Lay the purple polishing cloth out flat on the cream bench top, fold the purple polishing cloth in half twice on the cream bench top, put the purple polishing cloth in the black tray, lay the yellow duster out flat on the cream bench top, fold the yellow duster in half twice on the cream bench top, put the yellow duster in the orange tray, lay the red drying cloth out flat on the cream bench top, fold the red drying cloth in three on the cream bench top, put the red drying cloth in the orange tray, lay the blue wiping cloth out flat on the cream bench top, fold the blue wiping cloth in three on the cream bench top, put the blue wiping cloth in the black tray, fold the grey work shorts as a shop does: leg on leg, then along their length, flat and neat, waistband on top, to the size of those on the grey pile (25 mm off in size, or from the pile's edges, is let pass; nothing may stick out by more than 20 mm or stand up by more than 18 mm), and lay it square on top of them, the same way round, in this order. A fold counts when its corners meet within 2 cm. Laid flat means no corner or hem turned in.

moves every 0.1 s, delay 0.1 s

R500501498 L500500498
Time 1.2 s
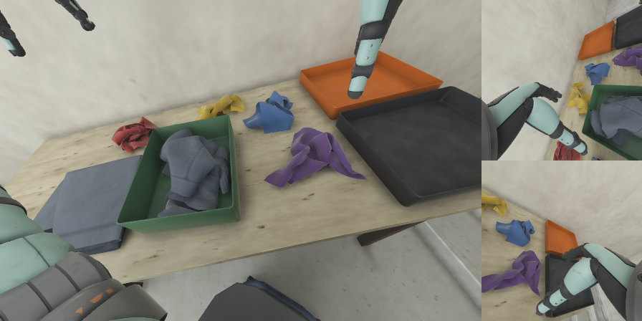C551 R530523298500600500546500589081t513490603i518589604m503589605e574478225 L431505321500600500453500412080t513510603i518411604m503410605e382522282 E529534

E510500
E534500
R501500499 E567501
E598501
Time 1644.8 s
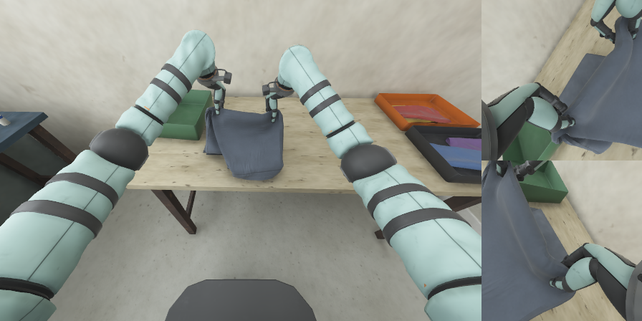C550 R527586371507597477475524594005t513526605i520543606m505544606e566566301 L481579373493597477474476406002t515474606i518458605m502460605e440558303 E500540

hold
R500500498
R500500497 L500500497 B502500500
R500500495 L499500495 B503500500
R500501495 L499500494 B505500500
R500501493 L499500493 B506499500
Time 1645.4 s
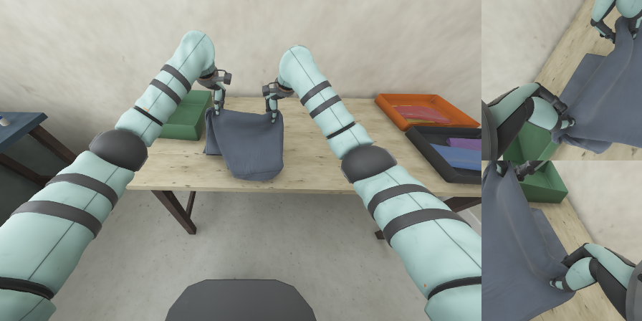C550 R527586369507597477475524594005t513526605i520543606m505544606e567567301 L481579372493597477474476406002t515474606i518458605m502460605e440559303 E500540

R499500492499500500500 L499500492 B507499500
R500500490 L500500489 B509499500
R499500488 L499500488 B510499500
R499501488e502508497 L498500488 B511499500
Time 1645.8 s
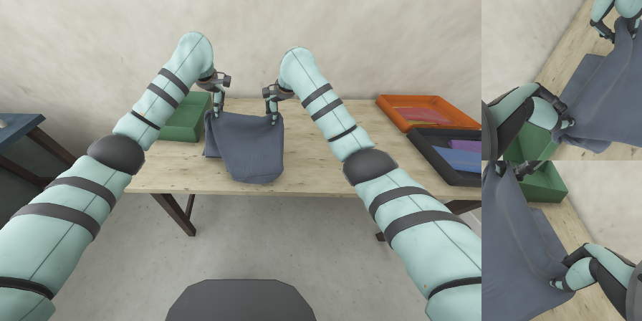C550 R527586366507597476475525594005t513526605i520543606m505544606e568569300 L480579368494597477474477406002t515474606i518458605m502460605e437561302 E500540

R499500487 L498500487 B513499500
R499500486 L499500486 B514499501
R499501485 L499501485 B514499501
R499501484 L498500484 B515499500
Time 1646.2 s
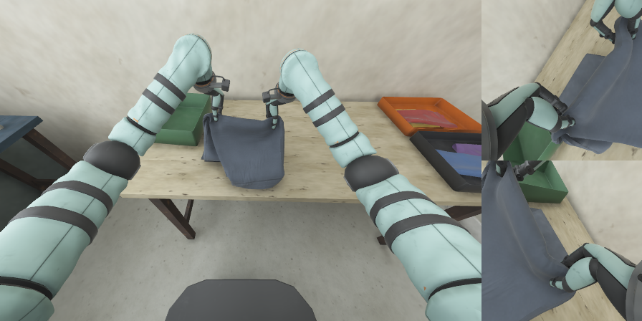C550 R526586360507597476475525594005t513526605i520543606m505544606e570572298 L480579363494597478474477406002t515474606i518458605m502460605e433565300 E500540

R499500483 L498499483 B515499500
R499500483 L498500484e495506497 B515499500
R498500483 L498500483 B516498500
R499500483 L499500483 B517498500
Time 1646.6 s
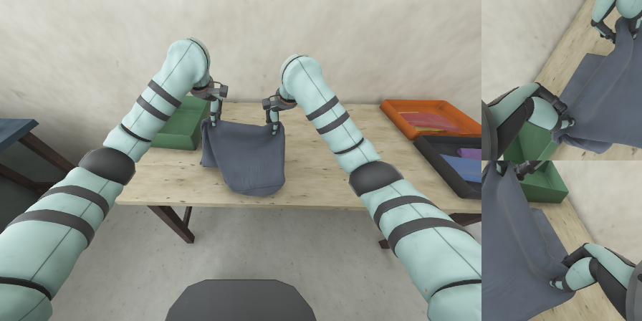C550 R526586353507597477475524594005t513526605i520543606m505544606e574575296 L479579356494597478474477406002t515474606i518458605m502460605e429568299 E500540

R500501484 L499501484 B516499500
R499501484 L498501484 B516499500
R498500483 L497500483 B516499500
R499500484e505501498 L499499483 B515499501
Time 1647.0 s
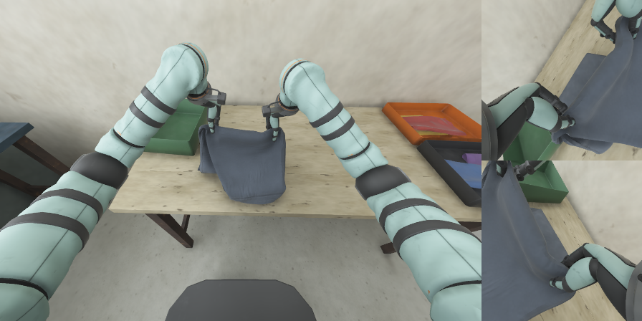C550 R525586346507597476475524594005t513526605i520543606m505544606e578576295 L479579349493597478474477406002t515474606i518458605m502460605e425570298 E500540

R499500485 L499499485 B514498501
R499500485 L498500486 B514498500
R500500486 L499500486 B513499500
R499501488 L499500487 B512499500
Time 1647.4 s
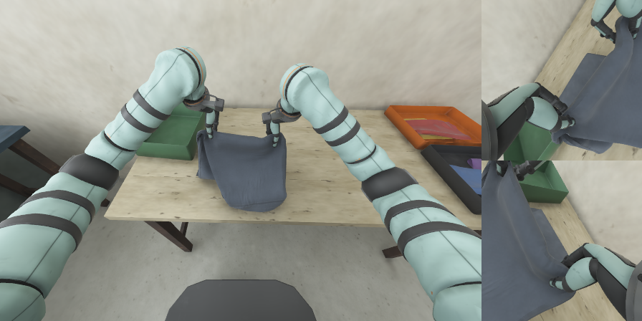C550 R525586340507597476475525594005t513526605i520543606m505544606e581577294 L478579343493597478474477406002t515474606i518458605m502460605e420570297 E500540

R498500488 L498500488499500500500 B511499500
R499500489 L499500489e497500499 B510499500
R500500491 L499500491 B508499500
R500500492 L500500492 B507500500
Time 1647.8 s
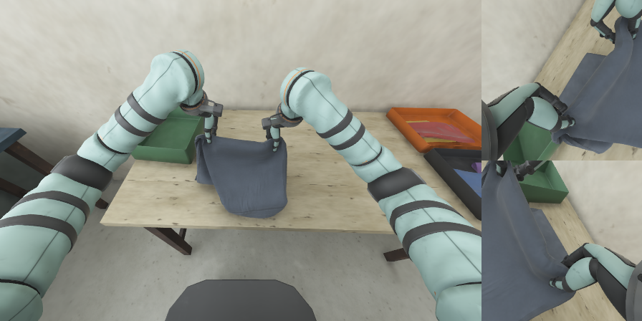C550 R524586335507597476475525594005t513526605i520543606m505544606e584576294 L478579338493597477474476406002t515474606i518458605m502460605e417569296 E500540

R500500493 L499500493 B506500500
R499500495 L499500495 B504500500
L500500497 B502500500
R500500497
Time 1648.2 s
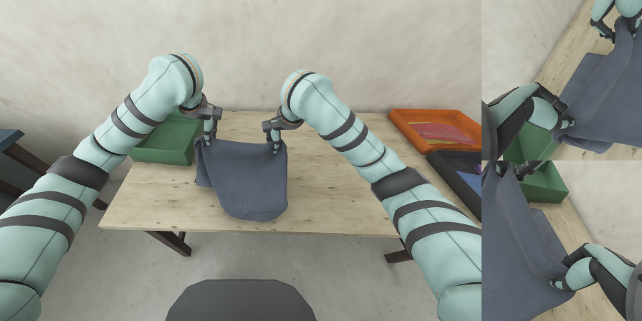C550 R524586333507597476475525594005t513526605i520543606m505544606e585575294 L478580336493597477474476406002t515474606i518458605m502460605e416569296 E500540

hold
hold
hold
hold
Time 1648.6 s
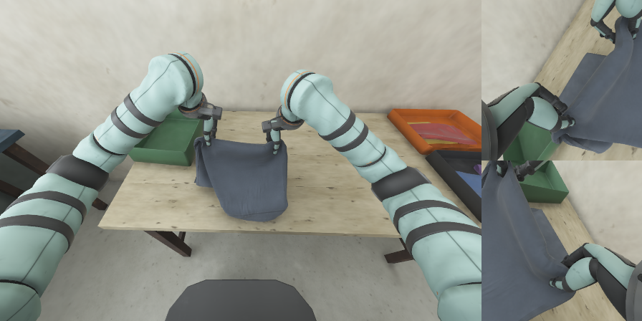C550 R524586333507597476475525594005t513526605i520543606m505544606e585575294 L478579336493597477474476406002t515474606i518458605m502460605e416569296 E500540

hold
hold
hold
hold
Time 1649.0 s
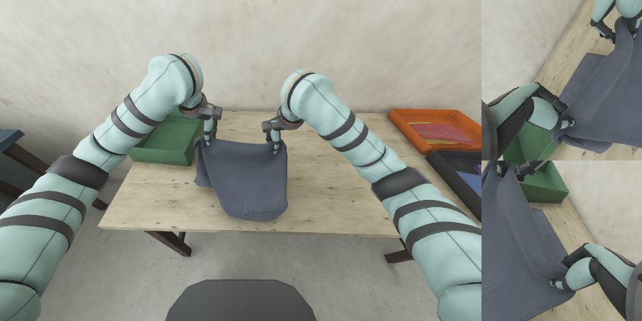C550 R524586333507597476475525593005t513526605i520543606m505544606e585575294 L478579336493597477474476406002t515474606i518458605m502460605e416569296 E500540

hold
R500502501 L500502501
R500503503 L500503503
R501504505499500500500 L500503506499500500500
R501505507 L500504508498500501500
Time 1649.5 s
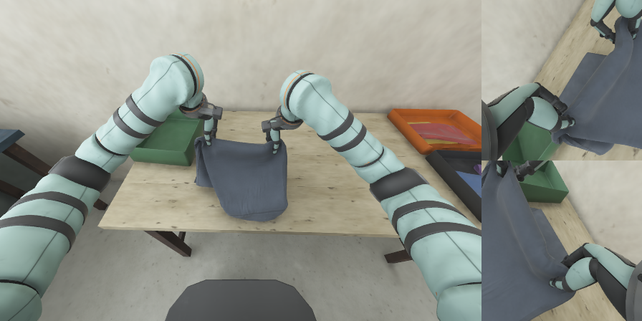C550 R524587334507597476475525593005t513526605i520543606m505544606e585576294 L478580337493597476474475407002t515474606i518458605m502460605e416569296 E500540

R501505508499500499500 L500505509
R501505507499500499500 L501505508499500500500
R501505507499500499500 L500505508499500500500
R501506507499500500500 L500505508
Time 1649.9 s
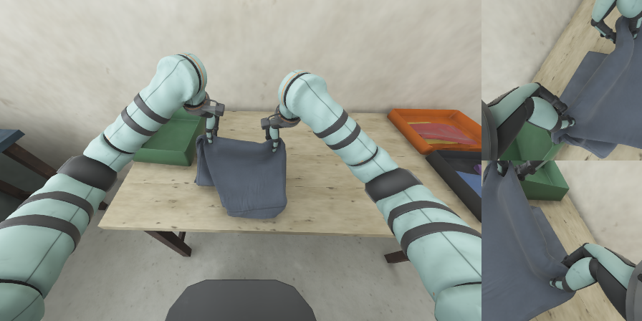C550 R524589338507596473475528593005t513526605i520543606m505544606e583577294 L478582341493596474474473407002t515474606i518458605m502460605e419570297 E500540

R501505508499500500500 L501504508499500501500
R501505508499500499500 L501504508
R500505507499500499500e491504501 L500505508499500500500e510504501
R499506506499500500500 L499506508499500500500
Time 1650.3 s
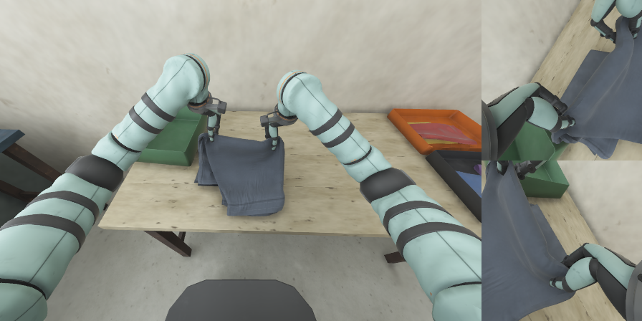C550 R525591342508595471475530592005t513526605i520543606m505544606e580577295 L478584345492596472475471408002t515474606i518458605m502460605e422571297 E500540

R500506506499500500500 L500507508499500500500
R501506506499500499500 L500507508499500501500
R501506506499500499500 L500506508499500501500
R500506506499500499500 L500506508499500500500
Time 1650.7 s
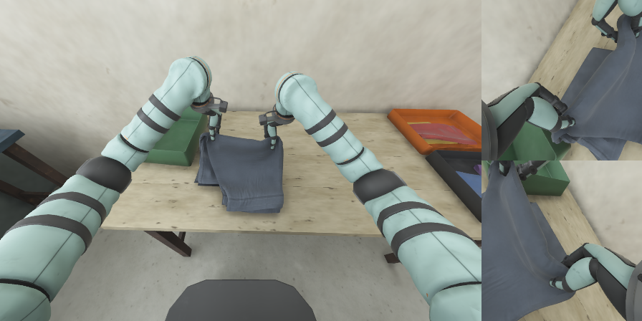C550 R525594345508595469476532592005t513526605i520543606m505544606e577579295 L478587350491595470475468409002t515474606i518458605m502460605e426573298 E500540

R499506506498500499500 L500507507498500500500
R500506507 L500507506
R500506507499500500500 L500506507499500501500
R500506506499500500500 L500506507499500501500
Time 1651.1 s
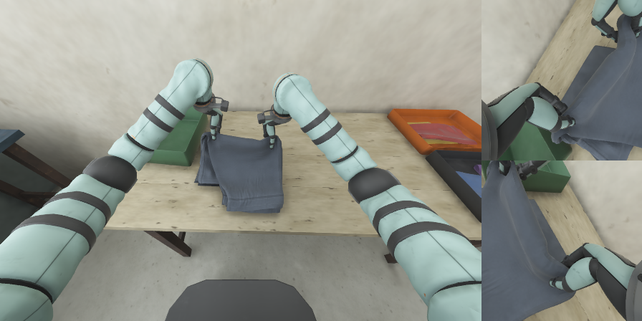C550 R525596349509594466476535591005t513526605i520543606m505544606e575579295 L478590353491594467475466409002t515474606i518458605m502460605e429573298 E500540

R500506506499500499500 L500507507499500501500
R500506506499500499500 L499507507499500500500
R500506506499500499500 L499507507499500500500
R500506506498499500500 L500508508498500501500
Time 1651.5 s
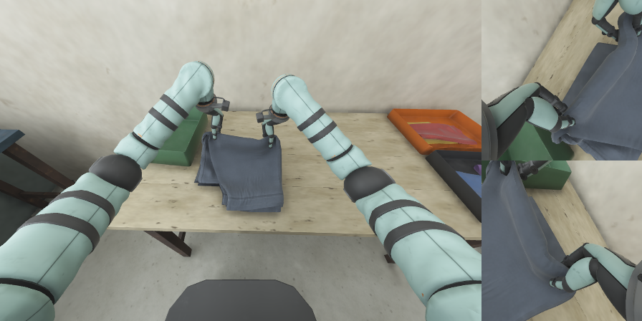C550 R524599352509593464477537590005t513526605i520543606m505544606e572579296 L478593357490593465475464410002t515474606i518458605m502460605e432572299 E500540

R500506506498499500500 L500508507
R501506506499500499500 L500507506499500500500
R500507505499500499500 L499507506499500500500
R500507504499500499500 L500507507499500501500
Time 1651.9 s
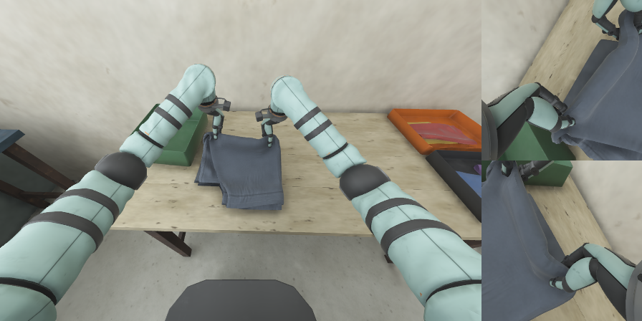C550 R524601355510592461476540589005t513526605i520543606m505544606e569578297 L478596360490592462475461411002t515474606i518458605m502460605e435571299 E500540

R501506505499500499500 L500507507498500501500
R501506505499500500500 L499507506
R500505504499500500500 L499506504
R500503503 L500504503500500501500
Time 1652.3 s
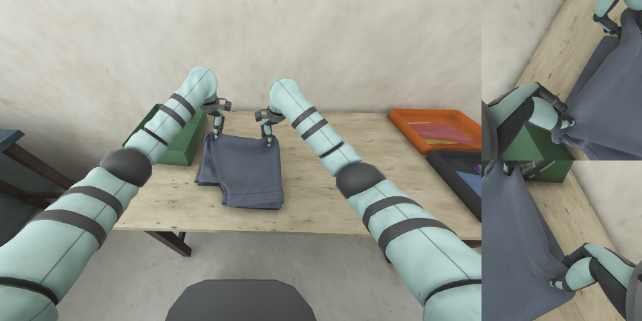C550 R525604358510591459477542588005t513526605i520543606m505544606e567577298 L478600364489591460476458412002t515474606i518458605m502460605e438569300 E500540

L500502501
L500501499500500500500
hold
hold
R500502499499500499500 L499501499
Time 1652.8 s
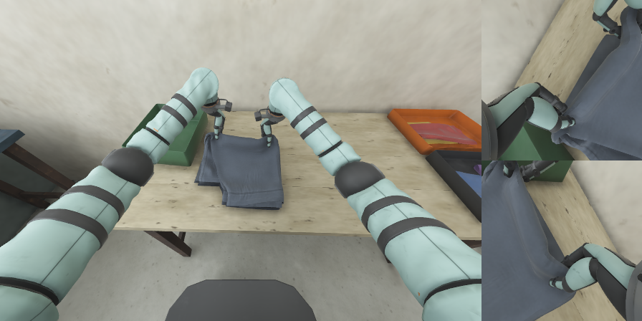C550 R525605358511591459477542588005t513526605i520543606m505544606e566577298 L478600364489591460476458413002t515474606i518458605m502460605e440569301 E500540

R500503499 L499503499
R500505499 L499506499499499500500
R501506499499500500500 L500508499
R501507498 L500508498
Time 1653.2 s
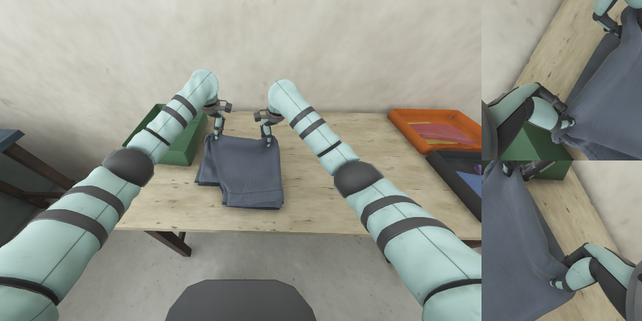C550 R525606358511590458477543587005t513526605i520543606m505544606e566577298 L478602364489591459476457413002t515474606i518458605m502460605e440569300 E500540

R500507498499501499500 L500508498
R500506498 L499509498499499501500
R501505498499500499500 L499509498
R501505498 L500507498
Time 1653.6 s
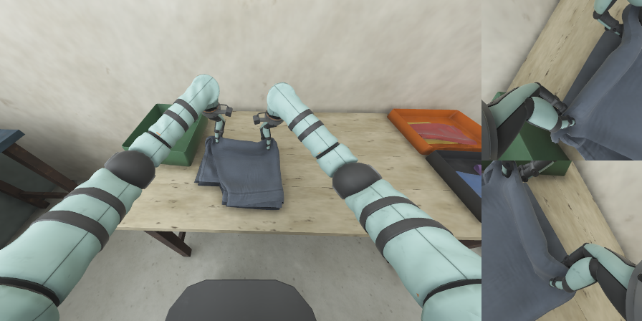C550 R525609358511589457478545587005t513526605i520543606m505544606e565577298 L478606364489590458477456413002t515474606i518458605m502460605e440570300 E500540

R501504498499500500500 L501505499
L500503499
hold
hold
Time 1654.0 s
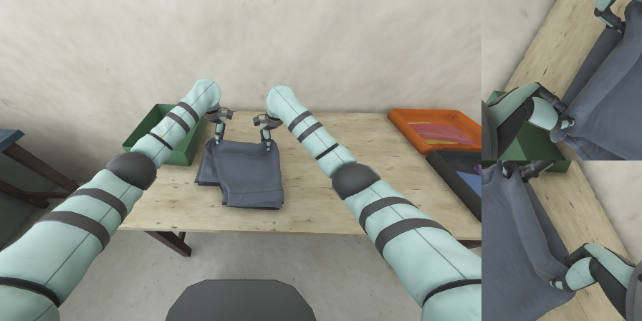C550 R525610358511589455478546586005t513526605i520543606m505544606e565578297 L478608364489590458477456413002t515474606i518458605m502460605e440571300 E500540

hold
B503500500
B512500500
B519500500
B518500500
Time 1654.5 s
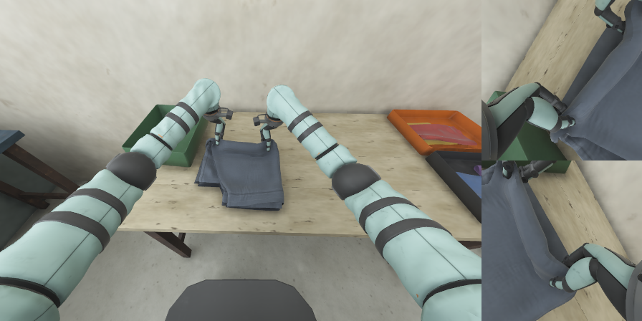C550 R525610359511589456478546586005t513526605i520543606m505544606e565578299 L478607365489590458477457413002t515474606i518458605m502460605e440571301 E500540

B510500500
hold
hold
hold
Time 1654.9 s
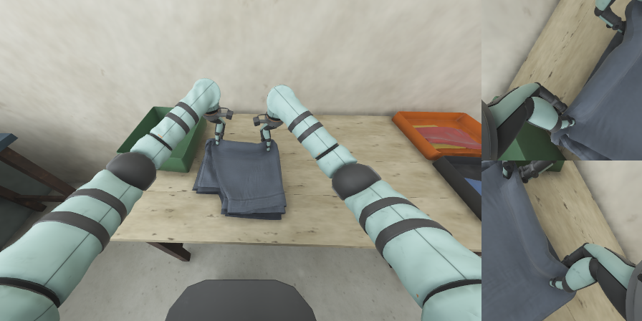C551 R525610357511589455479547586005t513526605i520543606m505544606e565578296 L478608363489590457478456413002t515474606i518458605m502460605e440571298 E500540

hold
hold
hold
hold
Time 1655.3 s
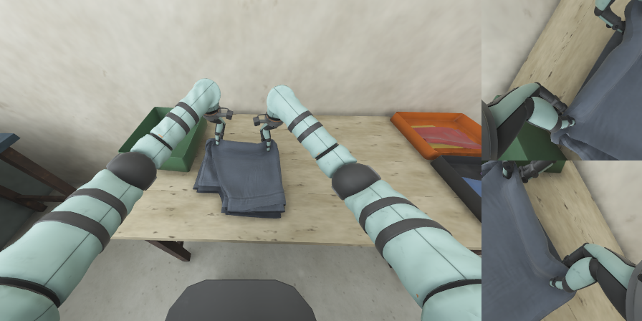C550 R525610358511589455479546586005t513526605i520543606m505544606e565578297 L478608364489590458477456413002t515474606i518458605m502460605e440571299 E500540

hold
hold
hold
R500501499 L500502499
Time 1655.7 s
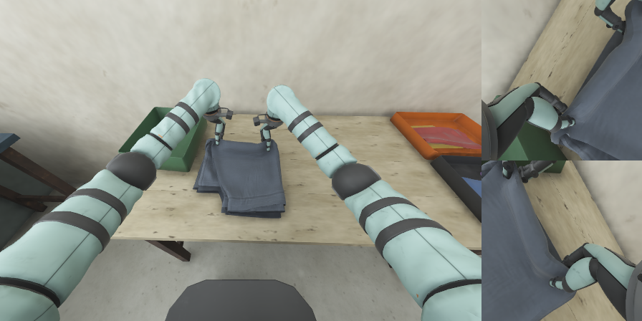C550 R525610358511589455479546586005t513526605i520543606m505544606e565578298 L478608364489590458477456413002t515474606i518458605m502460605e440571300 E500540

R500502499 L500503499
R500503499499500500500 L500505499
R500504499 L501507499
R500504499499500500500 L500507499499500500500
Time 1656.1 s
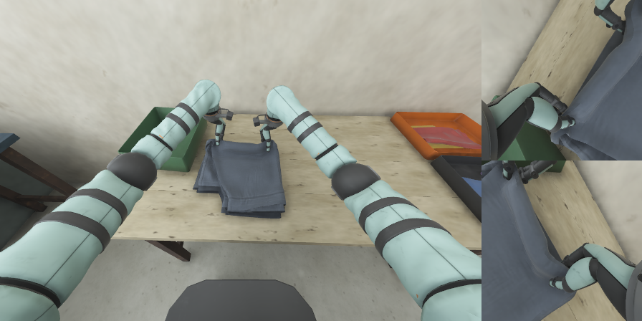C550 R525611358511588455479547586005t513526605i520543606m505544606e564578298 L478609364489590458477456413002t515474606i518458605m502460605e441572300 E500540

R500505499 L500507499
R500505499499500499500 L500507499
R500504498 L500506499
R500503499 L499505499
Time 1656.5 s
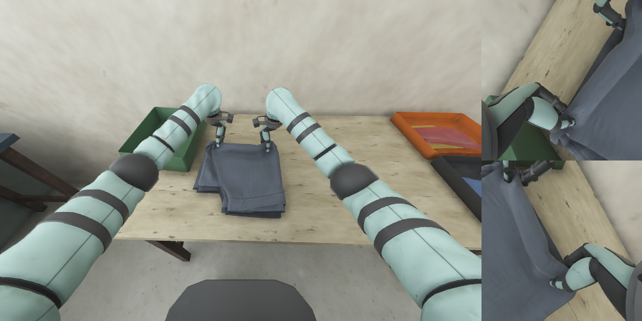C550 R525613358512588453479548585005t513526605i520543606m505544606e563578298 L478612365489589457477455413002t515474606i518458605m502460605e441572299 E500540

R500503499 L500504499
hold
hold
hold
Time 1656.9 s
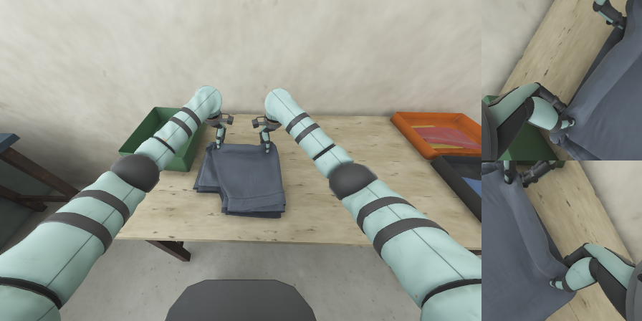C550 R525613358512587453479548585005t513526605i520543606m505544606e563578298 L478613365489589457477455413002t515474606i518458605m502460605e442573299 E500540

R500502502502500501500t502524491i497487494m499493496 L499501500502500500500t500475491i498513494m502505497
R500502505505500501500t501510496i498500499m499504499 L498501502505499499500t499489496i500499499m501495500
R501501505506500501500t500495499i500515500m498514499 L498501503506500498500t498504498i500484500m501481501
R501500504506500502500t500489499i502520500m499517499 L499502503506500498500t498510499i499480500m500478500
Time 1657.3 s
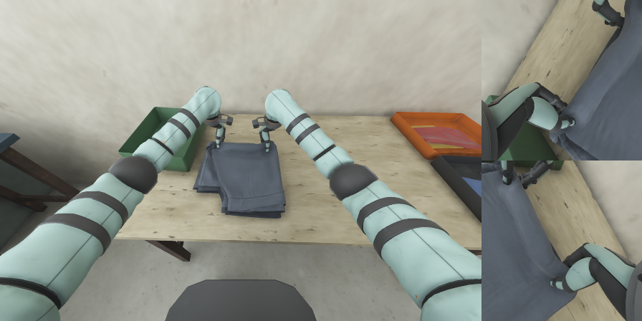C550 R524614360511590457479544587007t513527605i517546606m504548606e563578298 L478614366490592461477460411005t515474605i519456606m503456606e440574299 E500540

R500500504507500502500t500487500i501518499m499516499 L500501503505500499500t498513500i498481499m501482499
R500500504507500502500i500510499m500508500 L500500502505500499500m501492499
R501500503506500501500t500497500i500502499m500502500 L500500502506500498500t499503500i499497500
R500499503506500501500i500499500 L499500502506500498500
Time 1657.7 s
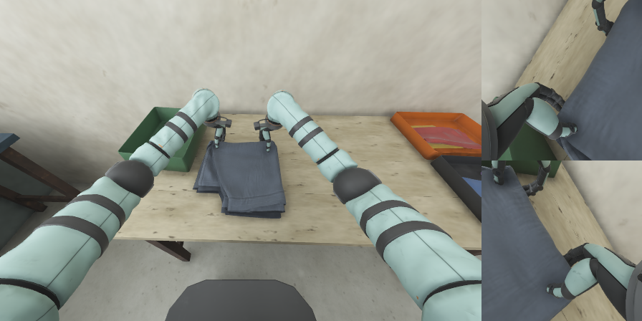C550 R525614362508594466478535591037t513515604i518565605m503564605e566580296 L478614368492595469477468408037t513485604i517435605m504436605e437576298 E500540

R499499504506500502500 L499500502505500498500t500499500
R500500505506500502500 L500500502505500499500i501501500
R500500507507500501500 L500500502505500499500
R500500507506500501500 L500500503504500499500
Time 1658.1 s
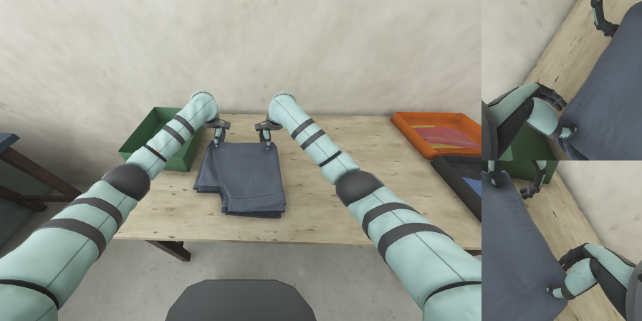C550 R524613365506597475477526594036t513515604i518564605m503563605e568582295 L478614369494597477476476406036t512485604i518436605m504436605e435578297 E500540

R500501504504500501500 L499501502
L499501500501500500500
hold
R500500499
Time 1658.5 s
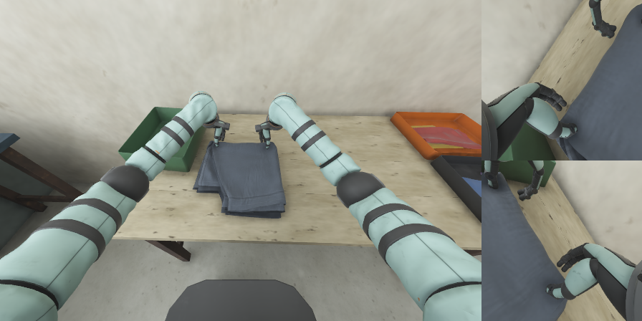C550 R524613367505598479477521595036t513515604i518564605m503563605e569582295 L478614371494598480476479405035t512485604i518437605m504436605e434579296 E500540

R500499499 L500500499
R501496499501500500500 L500496499501500499500
R502491499502500501500 L500490499503500499500
R502485498504500501500 L500485499505500499500
R502482497506499502500 L500482498506500498500
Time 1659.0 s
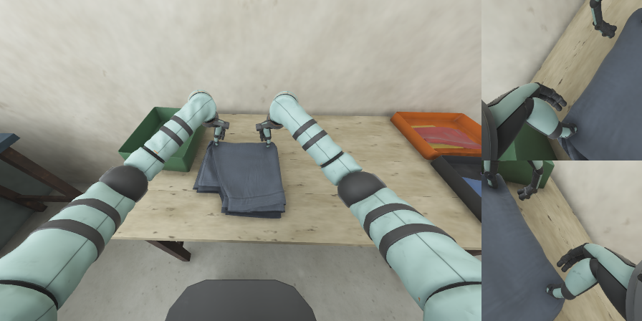C550 R525611367505598481477520595036t513515604i518564605m503563605e570582295 L478612371495598482476481405035t512485604i518437605m504436605e433579296 E500540

R507485496506495502500 L498484496506502498500
R512489495507492503500 L496487494506505498500
R513491494507490504500 L496489494506506497500
R514492493507489503500 L495490494506505497500
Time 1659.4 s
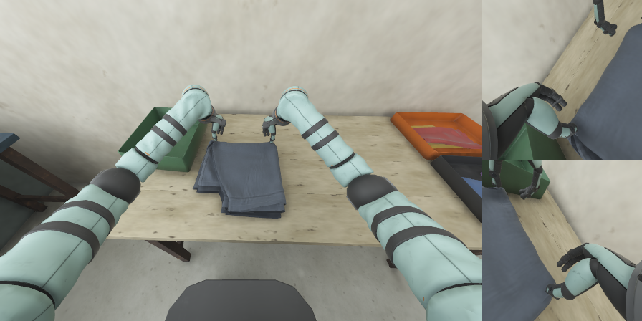C550 R528604367502600491470509595036t513515604i518564605m503563605e576584293 L477604370497600491472491405035t512485604i518437605m504436605e428580295 E500540

R515492493507490503500 L495491494506505498500
R515491494507490504500 L495491493506506498500
R515491494507489503500 L496490493505506498500
R514492494507490503500 L496491494505505498500
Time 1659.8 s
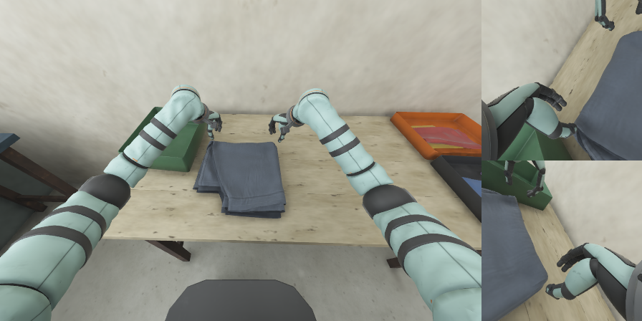C550 R534600365498600502455497589036t513515604i518564605m503563605e585586288 L475600368501600501463501407035t512485604i518437605m504436605e422583292 E500540

R512494495506492503500 L497493495505504498500
R508496497504494502500 L497495496503503498500
R504498498
L499500499501500500500
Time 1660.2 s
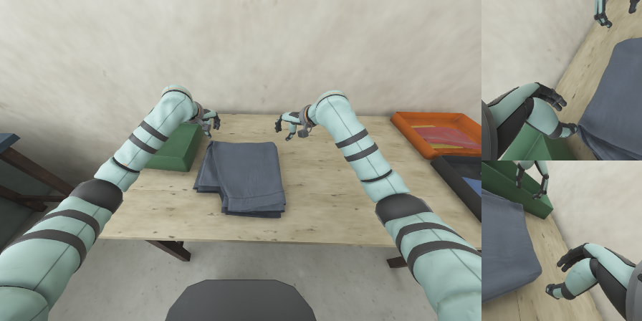C550 R539597363493599511444487582036t513515604i518564605m503563605e591588284 L474596366504600508458509410035t512485604i518437605m504436605e417584290 E500540

R500501499500500500500 L500501499
L500501499500500500500
Rt500503500i500497500m500497500 Lt500497500i500503500m500502500
R497503499499498499500t500508500i500492500m500492500 L500502499499503500500t500492500i500508500m500508500
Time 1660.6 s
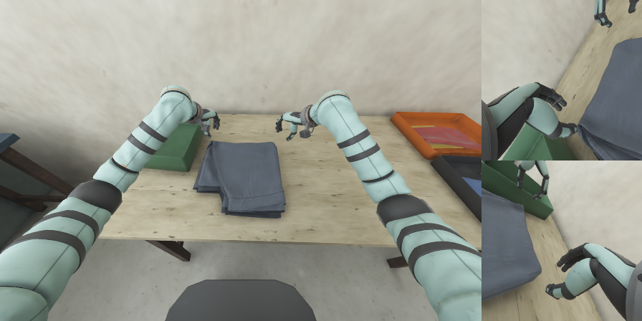C550 R539597363493599511443487581036t513515604i518564605m503563605e592588284 L474596366504600508458509410035t512485604i518437605m504436605e417584290 E500540

R494506500498497499500t500504500i500496500m500497500 L500505499499506501500t500496500i500504500m500504500
R491509501497496498500t500507499i500496499m500498499 L500509499498509501500t501493499i499504500
R488511501497494497500t500501500i500498500m500498500 L500512499497512502500t500499500i500502500m500502500
R488511501497493496500t500503500i500496500m500496500 L501513500498513502500t500497500i500505500m500505500
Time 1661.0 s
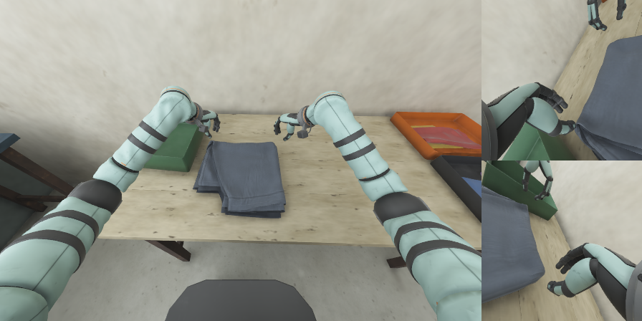C550 R537599363494600508440490579025t513521604i518558605m503558605e589588285 L474598366503600506450507414024t513479604i518442605m504441605e417584290 E500540

R488511501496494496500t500503500m500496500 L501512500498513501500t500497500i500505500
R487511501496494497500t500504500i500496500m500496500 L501512500497513502500t500496500m500504500
R489512500497494497500t500502500i500499500m500499500 L501512500498512502500t500493498i500505498m500502499
R493512500498496498500t501510497i499494498m500497499 L500513499499507501500t499500500i500501500m500502500
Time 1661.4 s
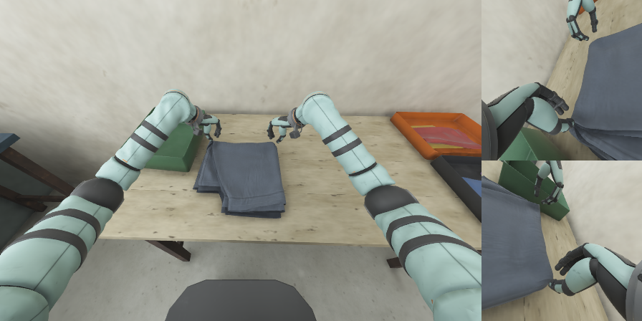C550 R532604364499600502432498573017t513524604i518554605m503554605e584586289 L474604366501600501433502426015t513475604i518448605m504446605e419583291 E500540

R498512499t499500500i500499500m500499500 L499513498t500497500i500503500
R499511498t500506498i500496499m500498499 L500512498t501491497i500507498m500503499
R500511499t499497501i500502501m500500501 L500511499500500500500t500499500i500500499m500501500
R500510500t500503500i500499500m500499500 L500509499t500504501i500496501m500499500
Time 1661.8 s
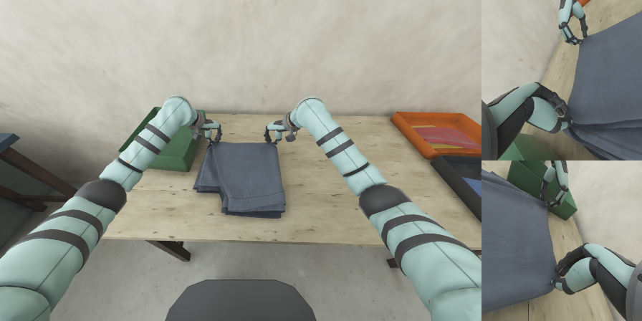C550 R530609364501600500429501571010t513529603i518550604m503552605e582587289 L474609366500600500429500430007t513470603i518452604m504448605e420585290 E500540

R500507500t501509497i500494498m500497499 L500507499i500494502
R500503499t502513496i500491497m500495498 L500505499
Rt501507498i500495499m500497499
Rt500500501i500500501m500499500
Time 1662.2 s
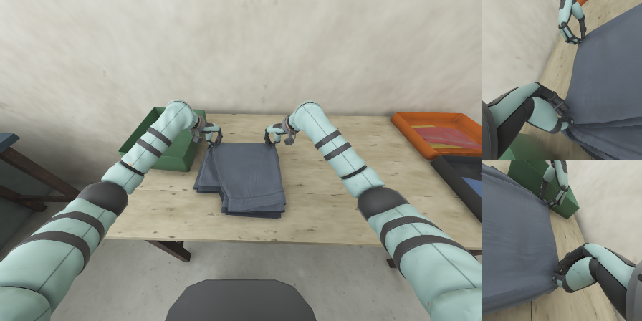C550 R530612364501600500429501571000t514536601i518545603m503549604e582588288 L474612366500600500429500430012t513473604i518448605m504448605e420586290 E500540

R500501499t500497502i500501501
Rt500497501m500500501 L500500499
Rt500497501
Rt500496501i500501500
R500502499 L500502499
R500503499i500502501 L500503499
